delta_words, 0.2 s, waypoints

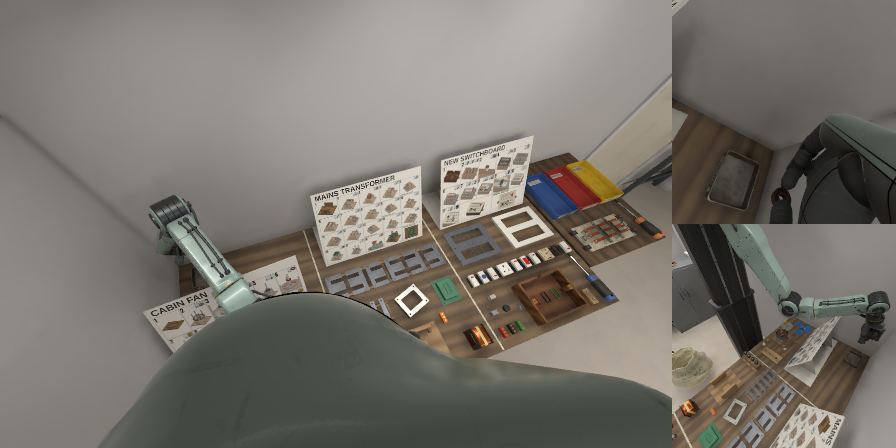R -452 786 401, 24 95 22, -97 25 -2, 7, tips 23 37 129, 24 72 131, 8 54 76, -13 51 67. Base. Head -17 57. Camera 1001, 0 84 54, 100 0 0

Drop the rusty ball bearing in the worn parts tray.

R left 17 down 38 away 2 ccw 3 close 7t501505498i501495498m500500501r500500500 B500500500
